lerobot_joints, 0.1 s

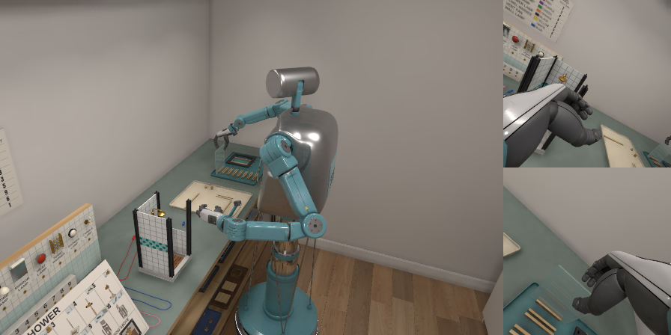R joints 74 59 -98 63 86 -22 8, 578 -478 174, 8 0 -100, 100 2 8, 35, tips 15 22 124, 21 72 126, 4 71 125. L joints -40 12 42 125 108 -57 4, 268 315 281, 36 -89 -26, -93 -38 0, 31, tips 15 -23 125, 21 -70 125, 4 -70 125. Torso joints 427. Base. Camera -277 1464 1125, 28 -84 -46, -94 -34 6
{"right_j1.pos": 73.7, "right_j2.pos": 58.8, "right_j3.pos": -98.5, "right_j4.pos": 62.8, "right_j5.pos": 86.4, "right_j6.pos": -22.0, "right_j7.pos": 8.1, "right_grip.pos": 36, "right_thumb_x.pos": 14.9, "right_thumb_y.pos": 21.9, "right_thumb_z.pos": 124.4, "right_index_x.pos": 20.9, "right_index_y.pos": 72.0, "right_index_z.pos": 125.6, "right_middle_x.pos": 3.6, "right_middle_y.pos": 71.4, "right_middle_z.pos": 125.4, "left_j1.pos": -40.5, "left_j2.pos": 11.5, "left_j3.pos": 42.3, "left_j4.pos": 125.1, "left_j5.pos": 107.7, "left_j6.pos": -57.2, "left_j7.pos": 4.0, "left_grip.pos": 33, "left_thumb_x.pos": 15.4, "left_thumb_y.pos": -23.3, "left_thumb_z.pos": 124.7, "left_index_x.pos": 20.9, "left_index_y.pos": -69.7, "left_index_z.pos": 125.2, "left_middle_x.pos": 4.3, "left_middle_y.pos": -69.5, "left_middle_z.pos": 125.2, "t1.pos": 426.9, "forward.pos": 0.0, "left.pos": 0.0, "turn_left.pos": 0.0}

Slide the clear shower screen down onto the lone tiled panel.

{"right_j1.pos": 73.0, "right_j2.pos": 58.3, "right_j3.pos": -98.3, "right_j4.pos": 62.0, "right_j5.pos": 86.9, "right_j6.pos": -21.4, "right_j7.pos": 7.5, "right_grip.pos": 36, "right_thumb_x.pos": 15.2, "right_thumb_y.pos": 21.2, "right_thumb_z.pos": 124.8, "right_index_x.pos": 20.9, "right_index_y.pos": 71.5, "right_index_z.pos": 125.6, "right_middle_x.pos": 3.6, "right_middle_y.pos": 70.6, "right_middle_z.pos": 125.3, "left_j1.pos": -40.5, "left_j2.pos": 11.5, "left_j3.pos": 42.3, "left_j4.pos": 125.1, "left_j5.pos": 107.7, "left_j6.pos": -57.2, "left_j7.pos": 4.0, "left_grip.pos": 32, "left_thumb_x.pos": 15.6, "left_thumb_y.pos": -23.3, "left_thumb_z.pos": 124.7, "left_index_x.pos": 20.9, "left_index_y.pos": -69.8, "left_index_z.pos": 125.2, "left_middle_x.pos": 4.3, "left_middle_y.pos": -69.3, "left_middle_z.pos": 124.8, "t1.pos": 426.9, "forward.pos": 0.0, "left.pos": 0.2, "turn_left.pos": 0.0}
